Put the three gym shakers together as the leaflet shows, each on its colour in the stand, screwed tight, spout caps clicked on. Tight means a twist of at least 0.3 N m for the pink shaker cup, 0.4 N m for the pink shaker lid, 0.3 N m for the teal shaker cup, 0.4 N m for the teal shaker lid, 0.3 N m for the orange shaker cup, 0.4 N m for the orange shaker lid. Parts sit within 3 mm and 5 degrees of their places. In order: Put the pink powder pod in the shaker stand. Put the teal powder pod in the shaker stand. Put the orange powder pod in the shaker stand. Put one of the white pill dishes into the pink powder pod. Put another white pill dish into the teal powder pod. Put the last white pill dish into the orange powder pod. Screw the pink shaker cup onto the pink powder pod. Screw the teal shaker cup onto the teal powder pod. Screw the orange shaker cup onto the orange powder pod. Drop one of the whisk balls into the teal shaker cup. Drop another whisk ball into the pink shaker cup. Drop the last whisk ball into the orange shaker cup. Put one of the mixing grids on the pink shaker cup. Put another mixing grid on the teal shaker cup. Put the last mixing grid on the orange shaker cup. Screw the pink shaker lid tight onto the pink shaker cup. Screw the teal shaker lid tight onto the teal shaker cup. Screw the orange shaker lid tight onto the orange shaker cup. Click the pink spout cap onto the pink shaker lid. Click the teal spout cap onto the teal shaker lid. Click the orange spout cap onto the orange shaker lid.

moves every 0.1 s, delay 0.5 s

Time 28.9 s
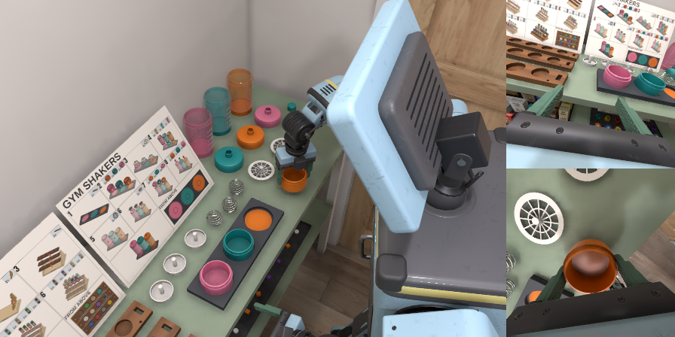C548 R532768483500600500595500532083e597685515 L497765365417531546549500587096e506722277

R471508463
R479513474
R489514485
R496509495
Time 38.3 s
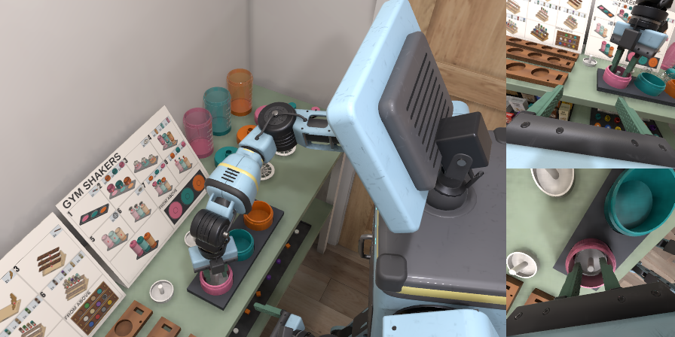C548 R478770400500600500595500532032e519695462 L497765365417531546549500587096e506722277

R481482497503485501500
R468497493504475502500
R454510491505465504500
R447518490505459505500
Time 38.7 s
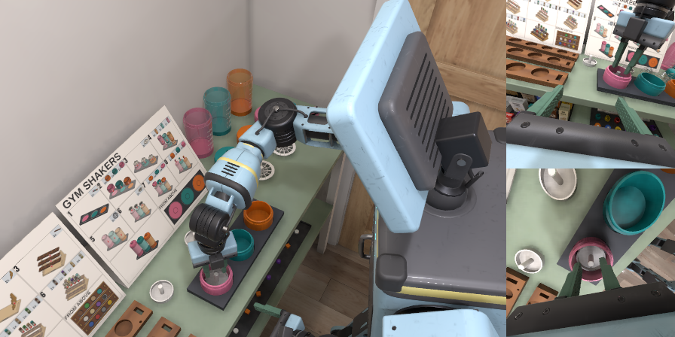C548 R478763400500600500595500532032e519691464 L497765365417531546549500587096e506722277

R446521489505458506500
R452518490504463507500
R463514492503473506500
R477508496502483504500
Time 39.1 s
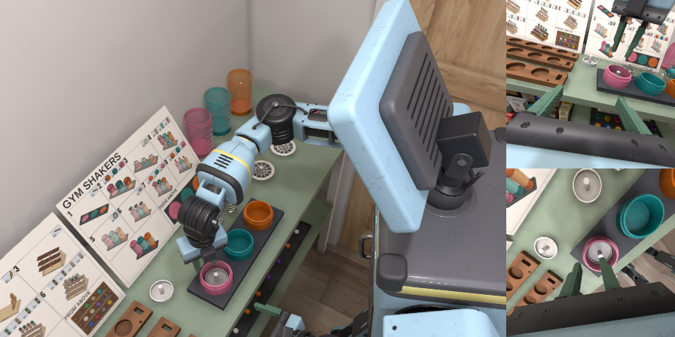C548 R470755399498600503585500552032e516686458 L497765365417531546549500587096e506722277

R489504498
R497501500500498501500
hold
hold
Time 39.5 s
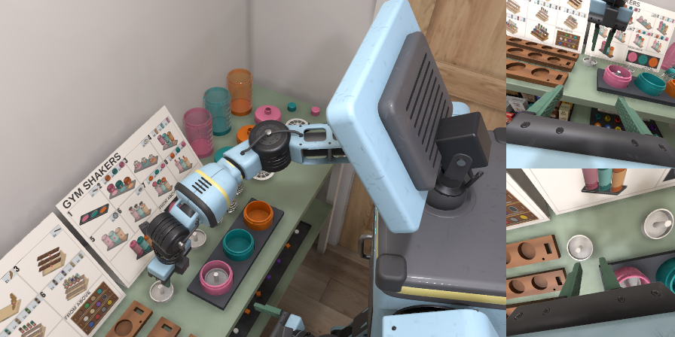C548 R448763394488599506542500591032e513691439 L497765365417531546549500587096e506723277

hold
R499505500
R499510501
R500518500
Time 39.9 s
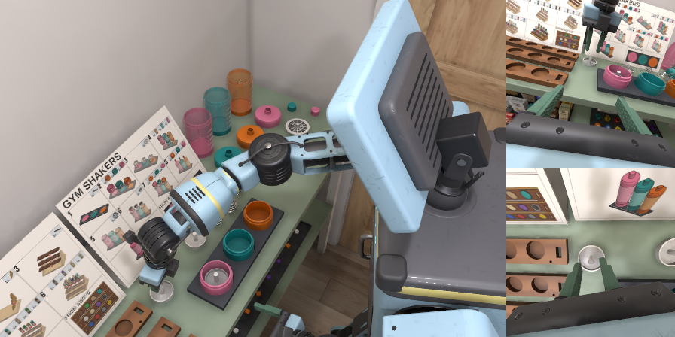C548 R442765393484599505528500596032e513693433 L497765365417531546549500587096e506722277

R500522500
R501517500
hold
hold
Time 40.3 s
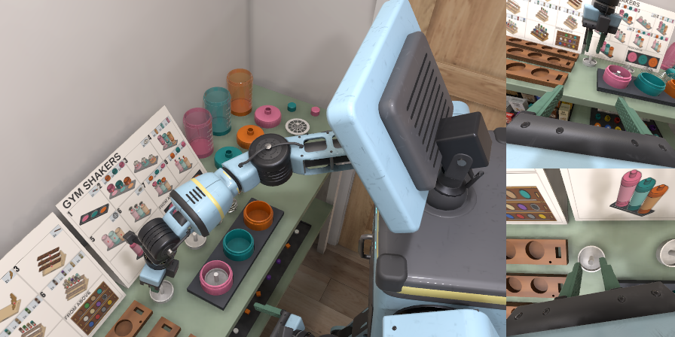C548 R442766393484599505528500596032e513694433 L497765365417531546549500587096e506722277

hold
R500500500500500500468
hold
hold
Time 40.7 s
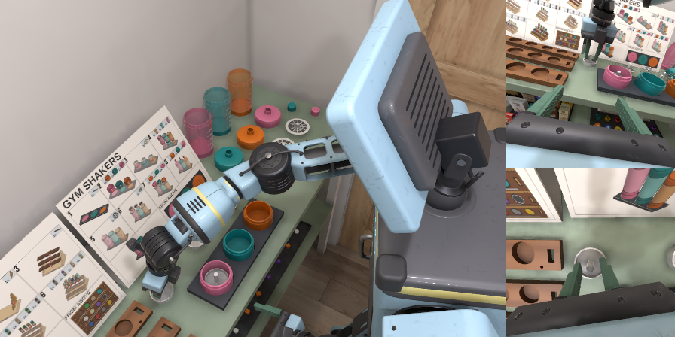C548 R442773393484599505528500596032e514698430 L497765365417531546549500587096e506723277

hold
R500498500
R501489500
R503477502
R509465507
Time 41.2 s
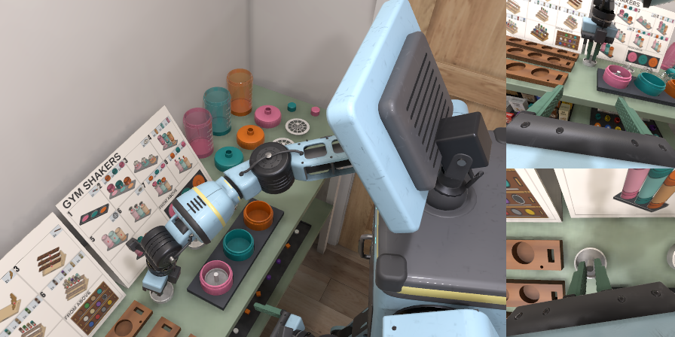C548 R442773393484599505528500596011e514698430 L497765365417531546549500587096e506722277

R517460512
R528464519
R537473525
R545484530
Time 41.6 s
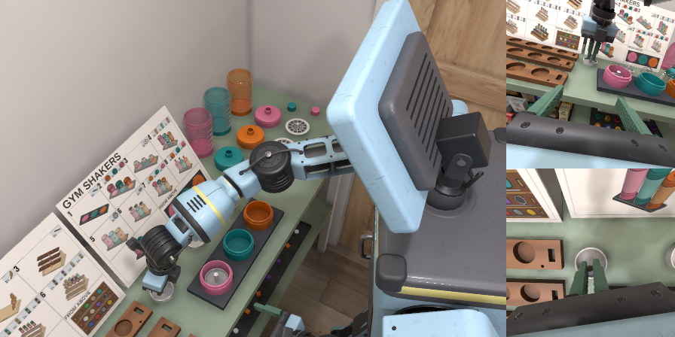C548 R442771393484599505528500596010e513697432 L497765365417531546549500587096e506723277

R550493532
R552501533
R552505534
R550507533
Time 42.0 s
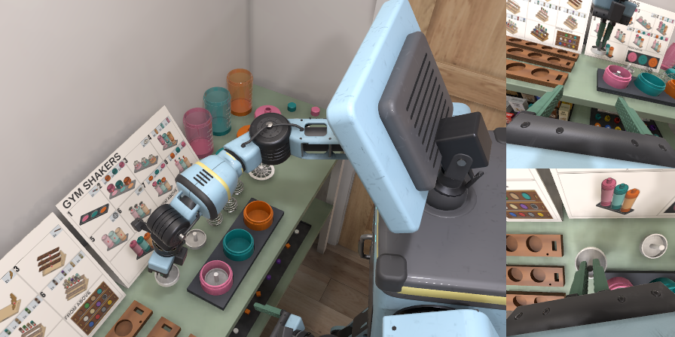C548 R449756398483598505528500596010e513687447 L497765365417531546549500587096e506722277

R547508530
R537509523
R523509515
R512507508
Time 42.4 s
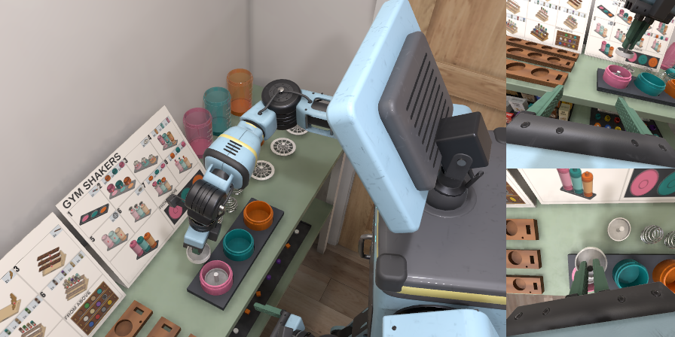C548 R470752411483598505528500596010e521682471 L497765365417531546549500587096e506722277

R504504502500500500500
R500501500
hold
hold
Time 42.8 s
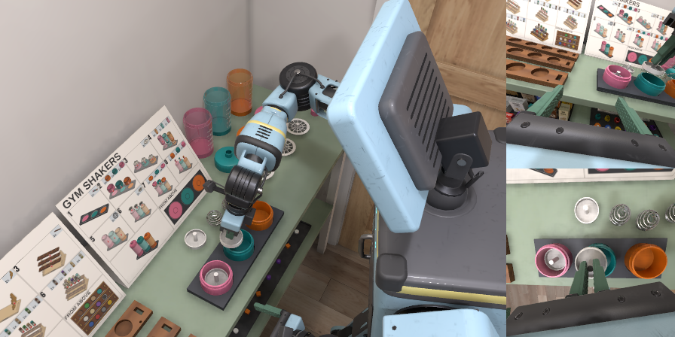C548 R489755424483598505528500596010e533682487 L497765365417531546549500587096e506722277

R500503500
R500507499e498500498
R501514499
R500519500
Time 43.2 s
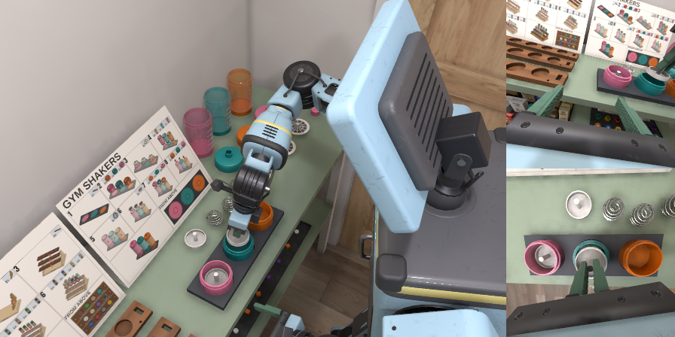C548 R492756426483598505528500596010e535683490 L497765365417531546549500587096e506722277

R500523500
R500523500
R500518500
R500511500
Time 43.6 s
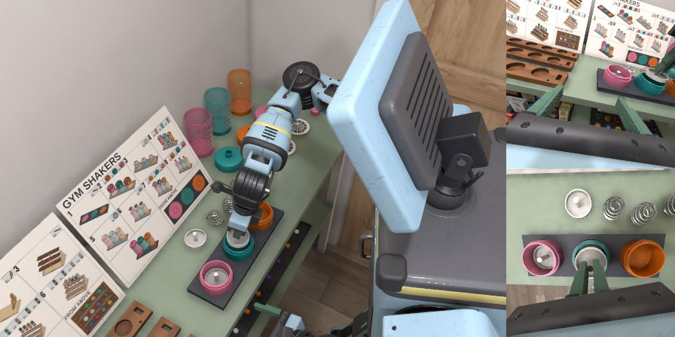C548 R492759425483598505528500596010e534683489 L497765365417531546549500587096e506722277

R500505500
hold
hold
hold
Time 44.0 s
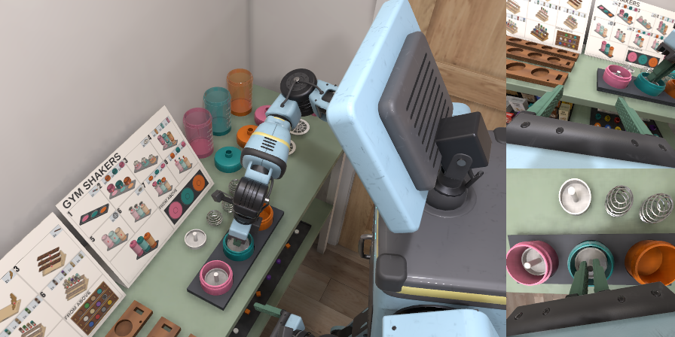C548 R492768425484599505528500596010e534688488 L497765365417531546549500587096e506722277

hold
R500500500500500500522
hold
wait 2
R500496500
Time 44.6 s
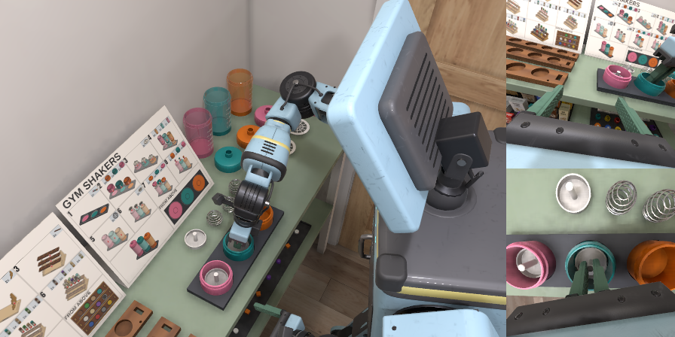C548 R492770425483598505528500596010e533690488 L497765365417531546549500587096e506722277

R500489500
R500479500
R500471500
R500471500
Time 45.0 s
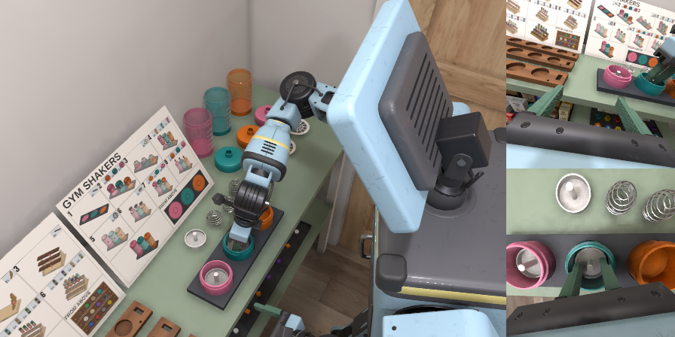C548 R492770425483598505528500596032e533690488 L497765365417531546549500587096e506722277

R500477500
R500486500
R499494500
hold
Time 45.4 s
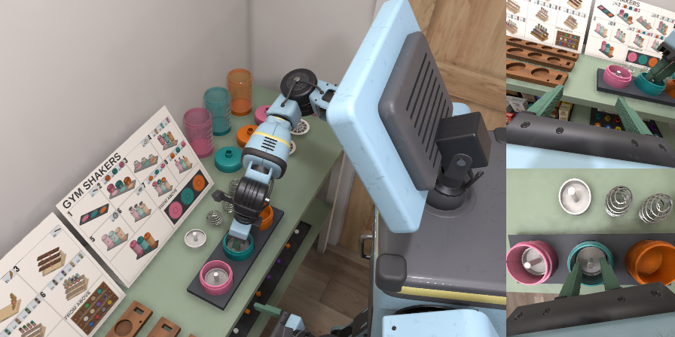C548 R492765425483598505528500596032e534687488 L497765365417531546549500587096e506722277

R500500500
hold
B499499501
B497495505
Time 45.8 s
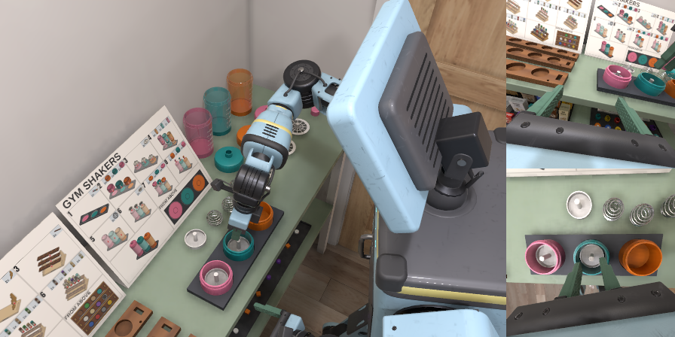C548 R492755425483598505528500596032e535682490 L497765365417531546549500587096e506722277

B494489511
B491482517
B488477521
B486472526
B484469529
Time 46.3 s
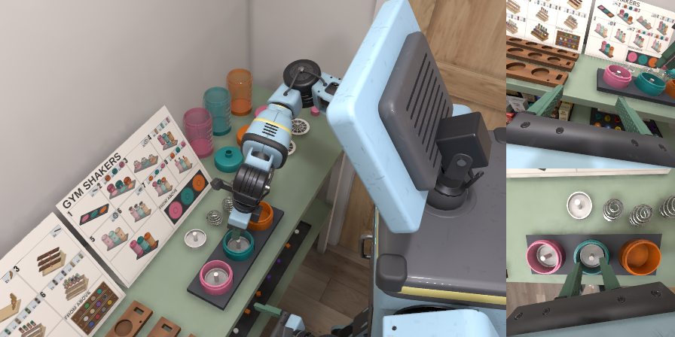C548 R492755425483599505528500596032e535682490 L497765365417531546548500587096e506722277

B483465532
B482464534
B482463535
B482464534
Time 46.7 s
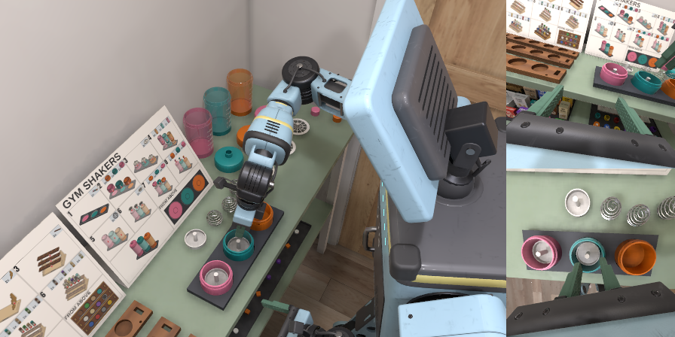C548 R495755428483599504522500598032e534682495 L504765368414531541543500590096e519722281

B483465533
B484468530
B486472527
B488476523
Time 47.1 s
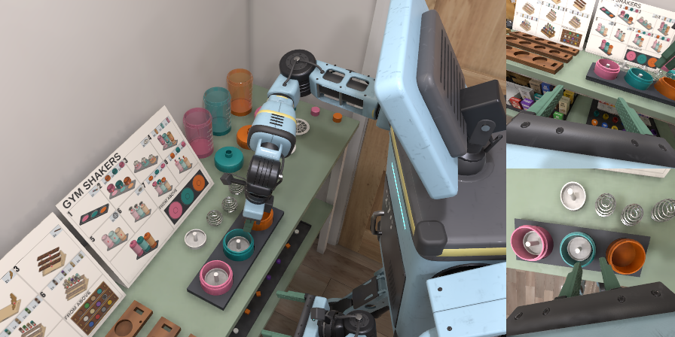C548 R499755432483599502513500599032e532682501 L514765373411531533535500594096e534722286

B490480519
B492486513
B495492508
hold
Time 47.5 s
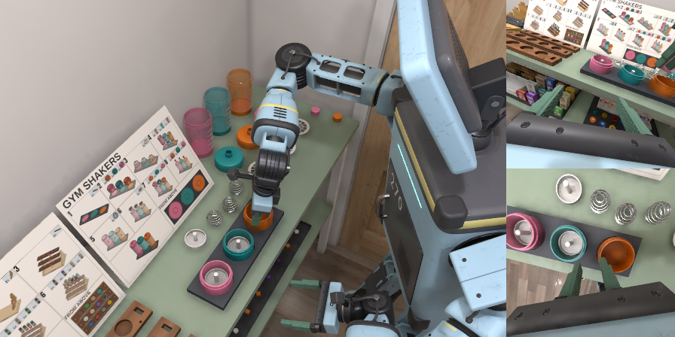C548 R504755437483598500503500600032e529682510 L525765381408531524525500597096e556722297

hold
hold
hold
hold
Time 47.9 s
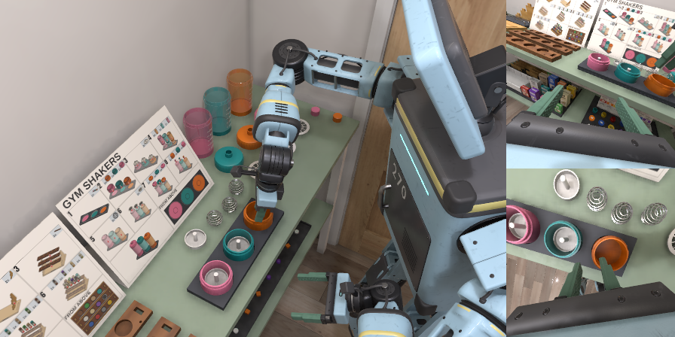C548 R506755440483598499498500600032e528682513 L529765384407531520521500598096e563722301

hold
hold
R489501499500501499500
R477502498500503497500
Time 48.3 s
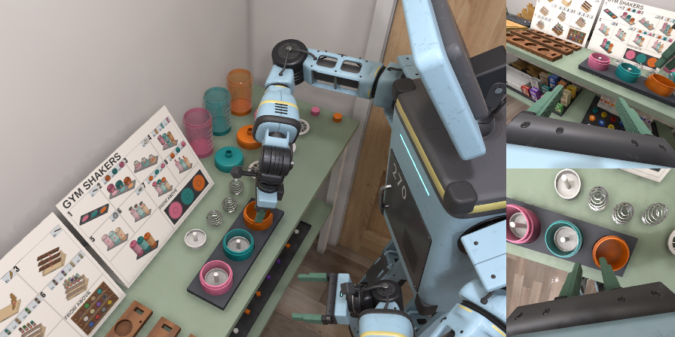C548 R506755439483598500498500600032e527682513 L529765383407531520520500598096e564722302

R463503496500504495500
R452504495500505495500
R446505495500506495500
R447506495500506494500
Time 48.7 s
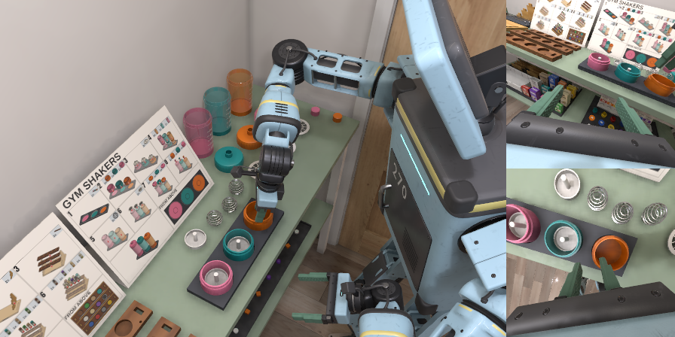C548 R505755439483599500498500600032e527682513 L529765384407531520520500598096e564722302

R450508495499506494500
R455510495499505496500
R462512496500504497500
R472514497500503498500
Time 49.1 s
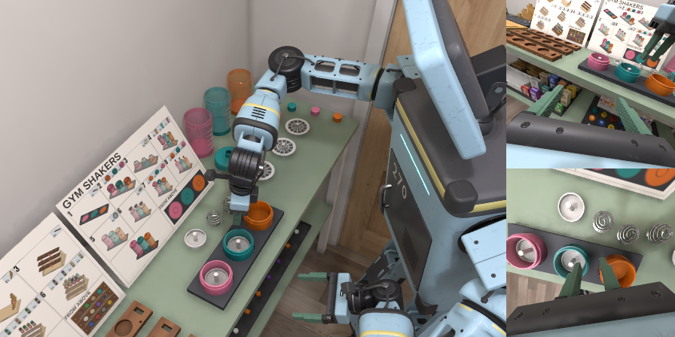C548 R488757437490599501505500600032e525683507 L529765384407531519520500598096e564722302

R483513498500502499500
R493507499
R498502500
hold
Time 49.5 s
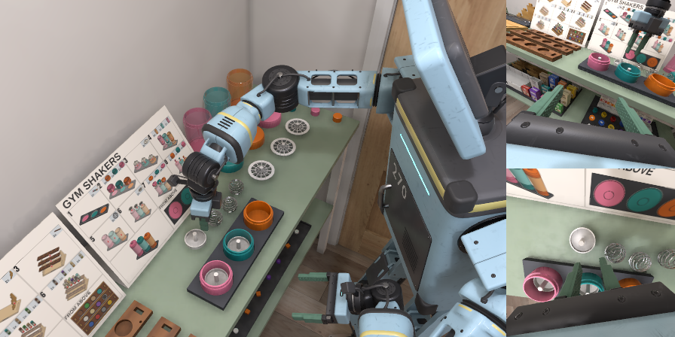C548 R468760435498600500513500599032e521688492 L529765384407531519520500598096e564722302

hold
hold
R499501499
R499504498
